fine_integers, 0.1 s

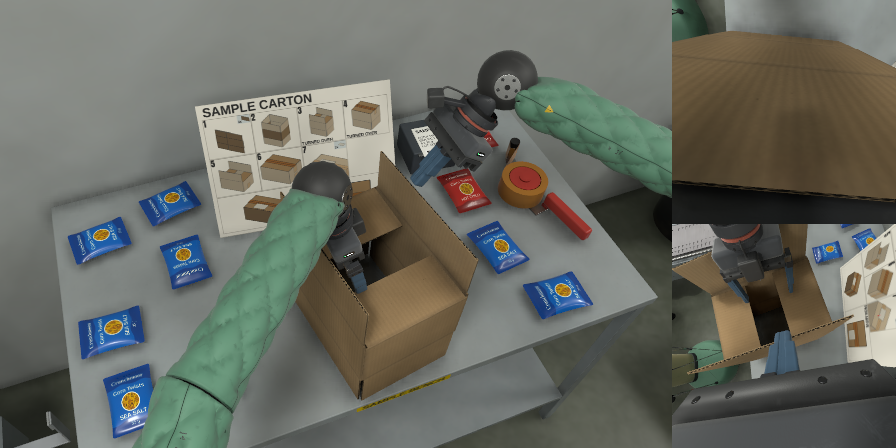R 952 -14 359, 0 59 -80, 100 0 0, 0. L 919 131 240, -1 -22 -98, 100 -1 0, 108. Base. Camera 396 385 1110, 55 -25 -80, -39 -92 2
95204,-1415,35915,-18516,-18620,-6134,0,91909,13079,24025,21141,21027,-2355,10834,0,0,0

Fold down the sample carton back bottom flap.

95529,-1346,35671,-18074,-18586,-6280,8,91874,13081,24002,21151,21040,-2364,10830,5,-3,0
